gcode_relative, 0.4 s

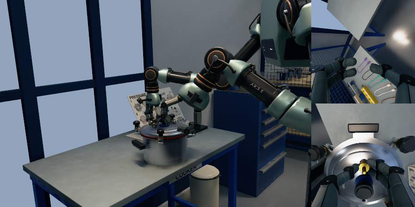R 597 -189 198, 0 0 -100, 72 -70 0, 16, tips 0 -17 145, 12 16 147, -12 17 146. L 438 282 319, 58 0 -81, -81 0 -58, 25, tips 0 22 130, 12 -20 131, -12 -20 130. Base. Camera 322 1064 556, 20 -96 -20, -98 -20 -4

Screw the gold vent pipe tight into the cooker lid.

T1 G91 G1 X1.3 Y0.5 Z-0.2 A0.2 B-0.1 C-34.2 S1.4
T1 M100 (index) 0.0 -1.2 -0.3
